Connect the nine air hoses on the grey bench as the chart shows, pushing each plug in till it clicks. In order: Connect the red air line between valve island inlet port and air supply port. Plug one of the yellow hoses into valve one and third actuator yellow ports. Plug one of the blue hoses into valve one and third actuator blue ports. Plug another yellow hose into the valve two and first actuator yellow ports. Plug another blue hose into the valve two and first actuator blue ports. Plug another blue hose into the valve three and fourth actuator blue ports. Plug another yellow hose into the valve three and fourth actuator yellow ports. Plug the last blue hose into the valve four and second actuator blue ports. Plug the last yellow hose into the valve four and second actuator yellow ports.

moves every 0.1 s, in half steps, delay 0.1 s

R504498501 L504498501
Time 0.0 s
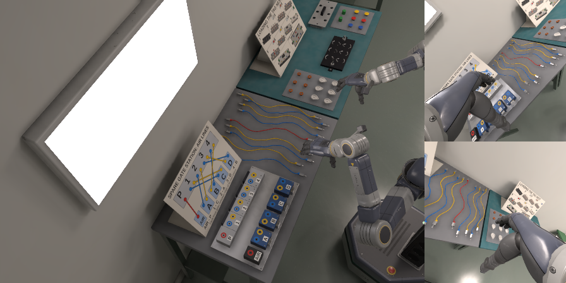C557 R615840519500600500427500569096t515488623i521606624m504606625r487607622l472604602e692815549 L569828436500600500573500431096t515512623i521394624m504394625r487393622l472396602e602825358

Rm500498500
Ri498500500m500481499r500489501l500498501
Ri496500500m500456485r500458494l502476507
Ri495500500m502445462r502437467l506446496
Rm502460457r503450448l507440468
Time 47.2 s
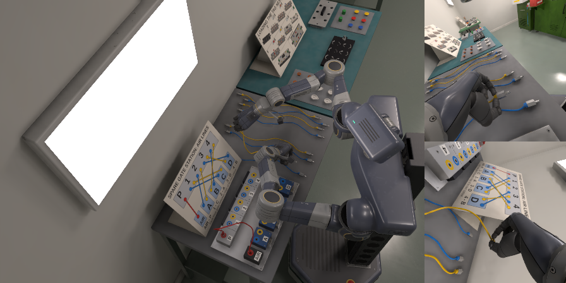C557 R492873507446579529439487422000t515537624i516558625m507544565r490542558l479541552e602836550 L548898475527596496456509411000t517465607i519445608m507455563r489458556l478458551e518824385

R547502450475518481500t500508498i501492498m500501499l500501499e504486501 L496460469528512522500
R526500444475516481500t500504499i500496499e478490500 L496460469528510522500
R507500436475516481500m500500501r500499501e455490499 L496460469528510524500
R488500426475516481500t501505499i501495499l501499501e428492494 L496460469528510524500
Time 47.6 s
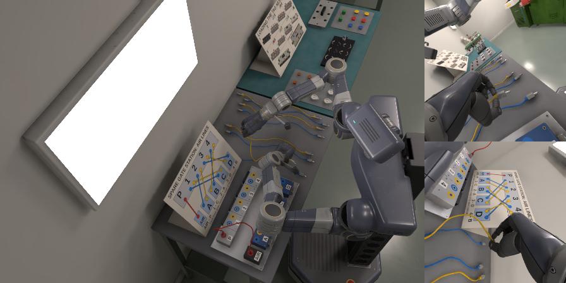C557 R500873498459589521429483432000t515537624i516558625m507545563r489543557l478542551e603833550 L546890470513598513448518417000t517465607i519445608m507455563r489458556l478458551e517819371

R477498422475516483500m500499502e415494487 L494458468530508522500
R473498419477516483500r500500501l501499501e415496485 L495460466530508524500
R475500420477514483500e418496480 L495464466528506524500t501492496i501507496r500499500
R475498420475514483500t500506498i501494498l500500501 L493470464525506526500
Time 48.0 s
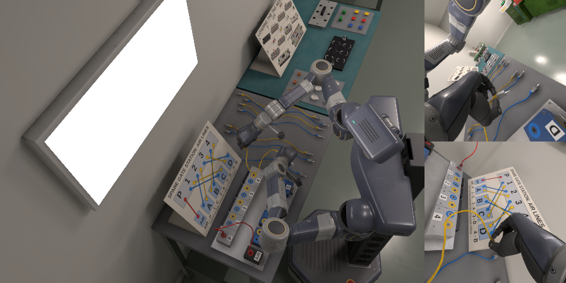C557 R496874479475597506418482446000t515537624i516558626m507544565r490542558l479541552e587832547 L544880464494593537437525426000t517465607i519445608m507455563r489458556l478458551e519817356

R475500420475514483500 L489478461525506527500
R476500418477514483500 L486486456525506527500
R478500416477514483500e430506463 L485492454525504527500
R480502416477512481500e431508458 L483494454525504527500
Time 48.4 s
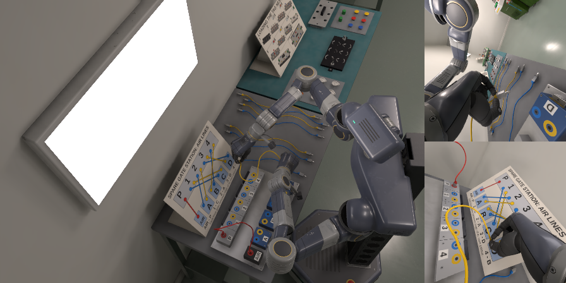C557 R491874463487599492411485457000t515538624i517556625m507544566r490542558l478541553e570833541 L541876457480583552430525433000t517465607i519445608m507455563r490457556l478458551e524821340

R480502416477512483500t500503499i500497499e435512456 L483494454525504529500
R480504414477512483500t500498501i500501501m500500509r500498508l501498506e438512453 L482494456525504529500
R482506415477512483500t500500501i500499501e442514452 L484496456523502529500
R482504415477512483500t500501501 L484494458520502531500
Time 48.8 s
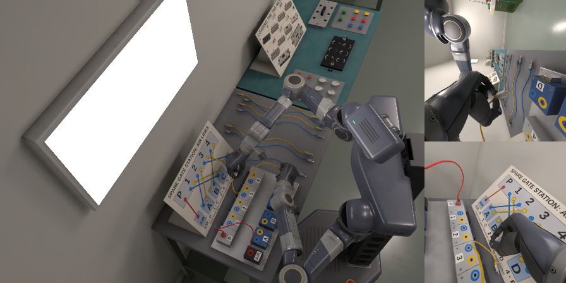C557 R486875442500596474405492469000t515540623i517554625m507543571r490540563l479539557e556834531 L536874446464563569422521441000t517465607i519445608m507455563r490457556l478458551e533836323

R482502415477514483500t500502501i500496500 L482494460520504531500
R482504417477514481500t500501500i500498500 L482496460520506531500
R486504430480510486500t501505498i501493498m500500499r500500499e465510452 L486498467517504526500
R495502464t501512496i502488496m500500497r500500497l500501498e483504474 L493498482509502514500
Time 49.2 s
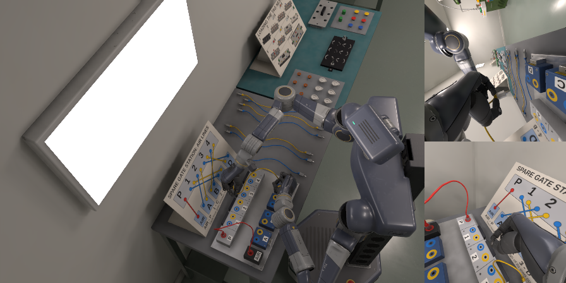C557 R483876423510590457402501479000t515540625i517553626m507544574r490540566l479539559e545839519 L531872438454542578417511445000t517465607i519445608m507455563r490457556l478458551e549855311

R501500494498502500500t501509497i502491497l501500497e495500493
Rt501505499i501495499m500500497r500500497l501500497
Rt500504499i500496499m500500497r500500497l501500498
Rm500500497l500501498
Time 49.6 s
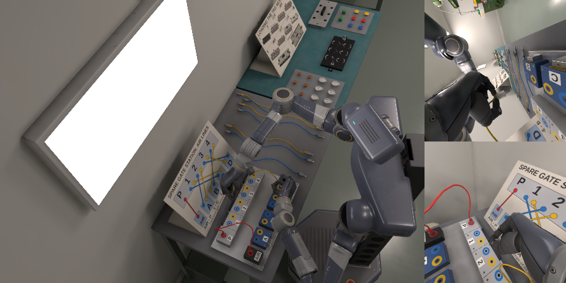C557 R482877420511589455402502480000t515541624i517552626m507544571r490540563l479539557e543839516 L530872436453538580416510446000t517465607i519445608m507455563r490457556l478458551e554861310

hold
R500500502502502500500t501503499i501498499r500501500l500501500
R496500509506504501500t501497499i500503500m500500502r500500502l500500502
R488502518510508502500t500492500i499509500m500500505r500500504l500499504
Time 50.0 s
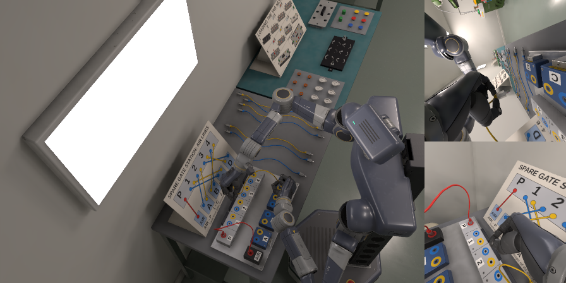C557 R482877420510589456402502481000t515540624i517552626m507544568r490541561l479540555e543839516 L530872436453538580416510446000t517465607i519445608m507455563r490457556l478458551e554860310

R481506525515514505500t500491500i499510500m500500505r500500504l500499504
R479510534521518506500r500500502
R480512541525522509500r500500501
R487516546527524509500i499501500e496466491
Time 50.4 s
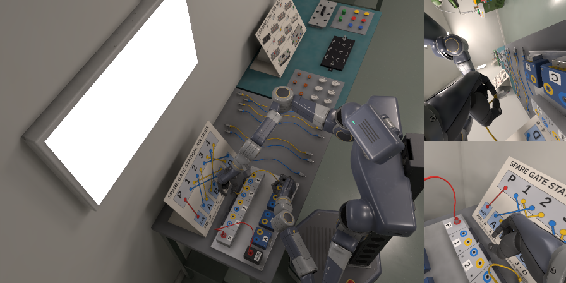C557 R478878426504594465400501490006t515532624i516561626m507544574r490540565l478539559e542835515 L530872436453538580416510446000t517465607i519445608m507455563r490457556l478458551e554860310

R496516550527524507500
R504514552527526506500
R514514550528526504500
R519514549528524502500t500501500
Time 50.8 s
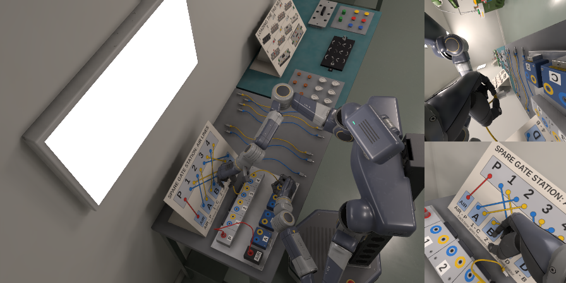C557 R476882439493599487401495511007t515531624i515562626m507544574r490540566l478539559e541828514 L530872436453538580416510446000t517465607i519445608m507455563r490457556l478458551e554860310

R519514547529524500500e492476480
R519514547531526498500e487476471
R520518543531526498500e484486466
R519522538529524498500e484494466
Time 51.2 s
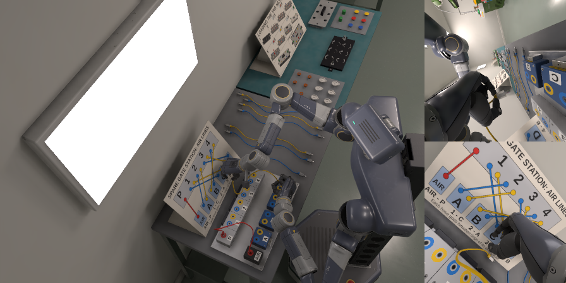C557 R479886450493599511404490528006t515532624i515562626m507544574r490540566l478539559e540824510 L530872436453538580416510446000t517465607i519445608m507455563r490457556l478458551e554860310

R518530534525522497500
R515534527521518498500
R512534521516514499500
R507528514512508500500
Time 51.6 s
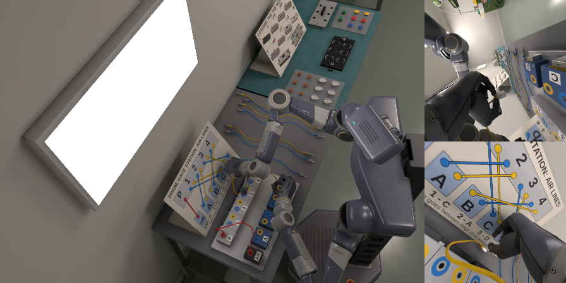C557 R483892457497596528409486540006t515532624i515562626m507544574r490540566l478539559e536824503 L530872436453538580416510446000t517465607i519445608m507455563r490457556l478458551e554860310

R505520507
R504510503
hold
R502500500500502500500
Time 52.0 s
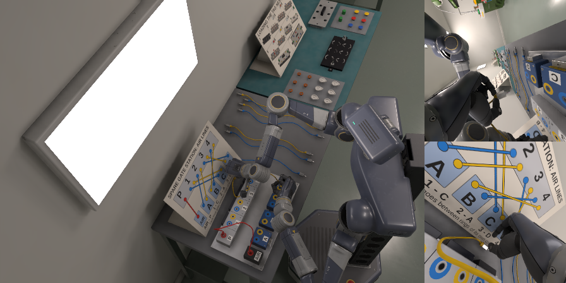C557 R483896459498595532410484541006t515532624i515562626m507544574r490540566l478539559e535827501 L530872436453538580416510446000t517465607i519445608m507455563r490457556l478458551e554860310

hold
R502500500500500500500
Rt500499500i500501500
R504496503498498502500t500498500i500502500
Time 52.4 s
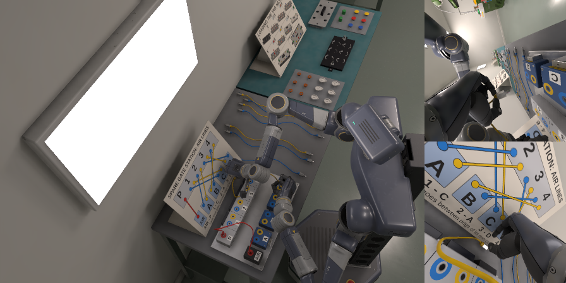C557 R483896459498595532411484542006t515532624i515562626m507544574r490540566l478539559e535827501 L530872436453538580416510446000t517465607i519445608m507455563r490457556l478458551e554860310

R505488505494498501500
R506478509485498501500e517484536
R509470514479496502500e526482552
R516466522471492502500e541486571
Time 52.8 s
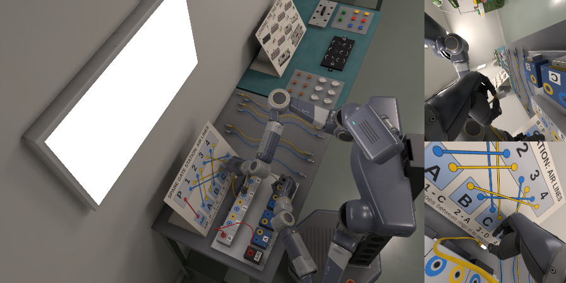C557 R484894459497596527410486542009t515530624i515564626m507544574r490540566l478539559e537825505 L530872436453538580416510446000t517465607i519445608m507455563r490457556l478458551e554860310

R522466531467492503500e556494589
R525474540463492503500e569500593 L502498502
R526486544462492505500e581514596 L500496502
R527498548462492507500 L495486505500502500500
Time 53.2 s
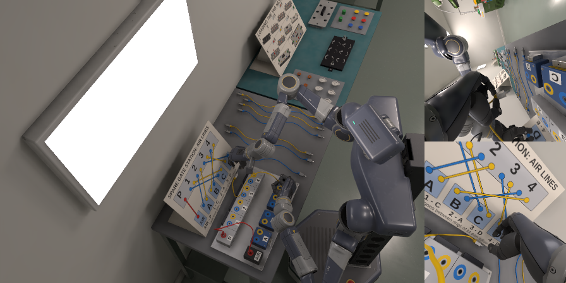C557 R487888464495600503408494539009t515530624i515564626m507544574r490540566l478539559e548823523 L530872436453538580416510446000t517465607i519445608m507455563r490457556l478458551e554860310

R527508548464492507500 L488472508
R523516546466494507500 L479458514498504500500
R523520539470494508500 L470444518498506502500
R521520529474494507500e576536536 L463432521498508502500
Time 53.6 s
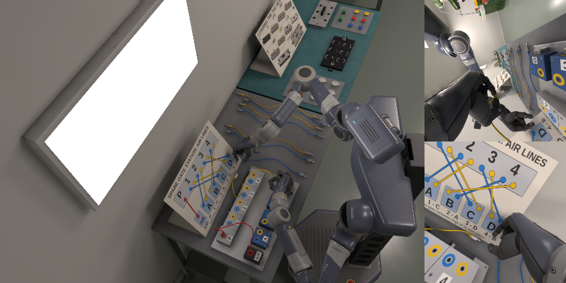C557 R493890475489596473406499534009t515530624i515564626m507544574r490540566l478539559e569832540 L526865439455539580415509448000t517465607i519445608m507455563r490457556l478458551e549857312

R514516519481496504500e553522521 L463424521498508500500
R510508510489498504500e529518508 L461422521498508500500
R505502505 L461422523500508500500
L461424523500508500500
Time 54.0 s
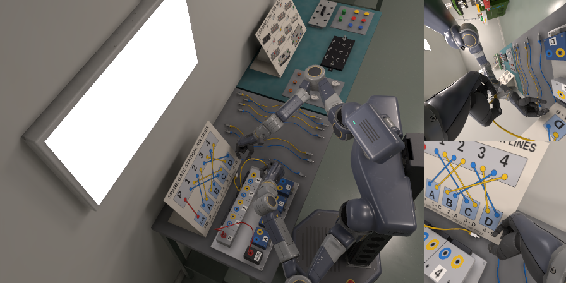C557 R495892478487591462405500532009t515530624i515564626m507544574r490540566l478539559e582838546 L518848444460541582412508454000t517465607i519445608m507455563r490457556l478458551e537847319

R502500500 L461424523498506500500
L463428521498506502500
L470432516498506502500
L479440512500504500500
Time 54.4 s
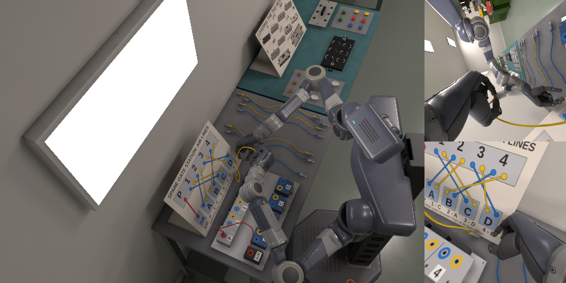C557 R495893478487591462405500532009t515530624i515564626m507544574r490540566l478539559e582839546 L509833449465542584409507458000t517465607i519445608m507455563r490457556l478458551e529837328

L488448508500502500500
L495460503
L500470500
L500480498
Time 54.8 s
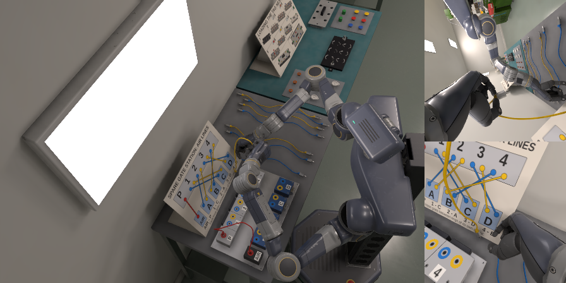C557 R495893478487591462405500532009t515530624i515564626m507544574r490540566l478539559e582839546 L507822451467543584409507460000t517465607i519445608m507455563r490457556l478458551e525830334

L500488498502500500500
L502494498
hold
hold
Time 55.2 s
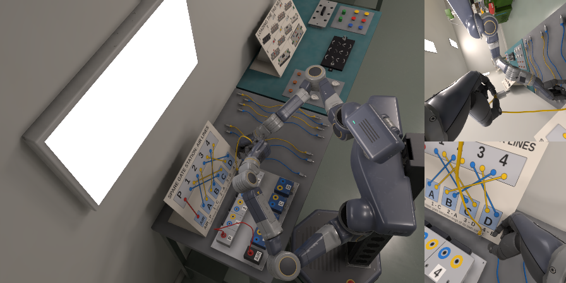C557 R495893478487591462405500532009t515530624i515564626m507544574r490540566l478539559e582839546 L506820450467542584409508460000t517465607i519445608m507455563r490457556l478458551e525828334

hold
hold
hold
R502500500
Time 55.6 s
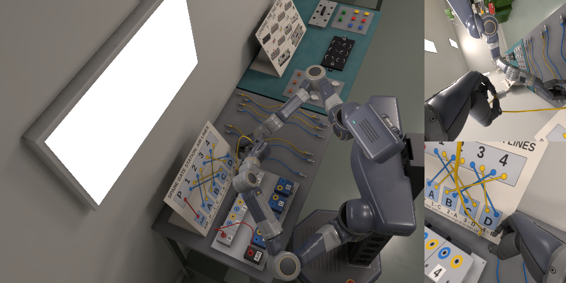C557 R495893478487591462405500532009t515530624i515564626m507544574r490540566l478539559e582839546 L507820450466542584409508460000t517465607i519445608m507455563r490457556l478458551e525828334

hold
hold
hold
R502500498498502500500
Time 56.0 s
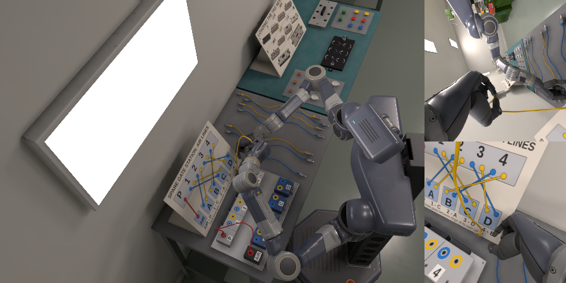C557 R495893478487591462405500532009t515530624i515564626m507544574r490540566l478539559e583839546 L507820450466542584409508460000t517465607i519445608m507455563r490457556l478458551e525828334

R499502496496506501500
R495508493493512505500
R494514489489518506500
R493520486484526507500
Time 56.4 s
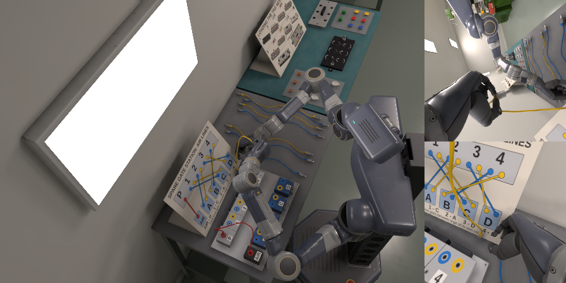C557 R494894477483589459408500538009t515530624i515564626m507544574r490540566l478539559e582842546 L507820450466542584409508460000t517465607i519445608m507455563r490457556l478458551e525828334

R489520485482528509500
R487520483484524509500e491560482
R487518481489516506500
R486514479493510503500
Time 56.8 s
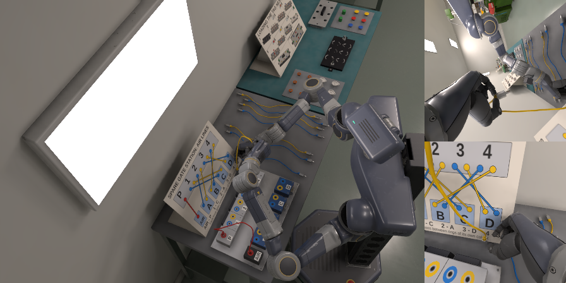C557 R491898474471583453415500553009t515530624i515564626m507544574r490540566l478539559e582855543 L507820450466542584409508460000t517465607i519445608m507455563r490457556l478458551e525828334

R488510479
R490506480
R493502486 L504500499
R497500493
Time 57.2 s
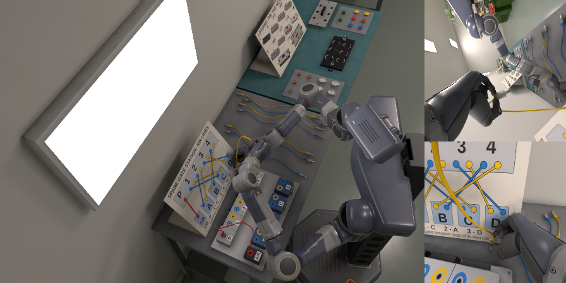C557 R488901470468581452418501557009t515530624i515564626m507544574r490540566l478539559e578861540 L507820450466542584409508460000t517465607i519445608m507455563r490457556l478458551e525828334

R500498498
hold
hold
hold
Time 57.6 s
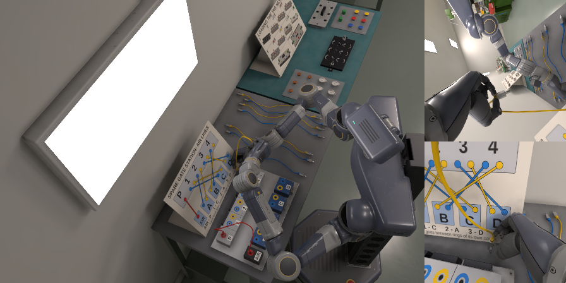C557 R488901469468581452418501557009t515530624i515564625m507544574r490540566l478539559e577861539 L507820450466542584409508460000t517465607i519445608m507455563r490457556l478458551e525828334

hold
hold
hold
R499498496505500497500
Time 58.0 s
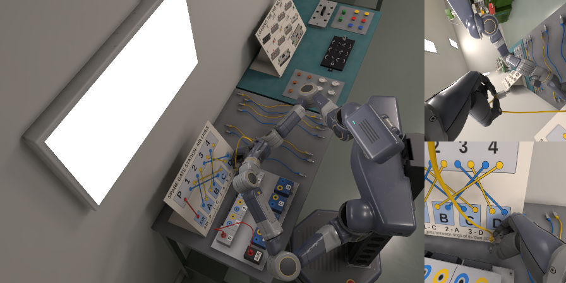C557 R488901469468581452418501557009t515530624i515564625m507544574r490540566l478539559e577861539 L507820450466542584409508460000t517465607i519445608m507455563r490457556l478458551e525829334

R497498493508500491500
R495498493508500489500i499501500
R495498493508500489500
hold
